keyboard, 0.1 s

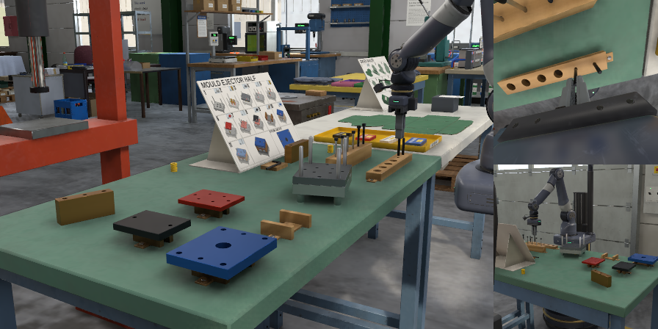R 467 306 1650, 0 100 0, 52 0 85, 7. Base. Camera 1252, 0 23 97, 100 1 0

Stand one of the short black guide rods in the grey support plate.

> r7 x6
